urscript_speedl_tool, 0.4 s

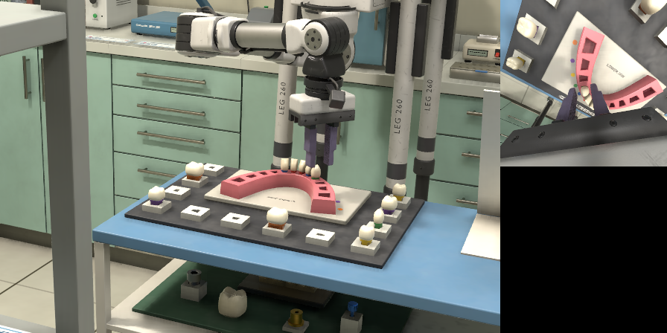R 142 466 1445, 1 100 0, -91 1 -42, 27. Camera 554, 1 32 95, 100 -3 0

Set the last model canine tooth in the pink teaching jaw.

speedl(in_tool([0.195, -0.020, -0.015, -0.01, -0.01, -0.34]), a=5)
rq_move(175)
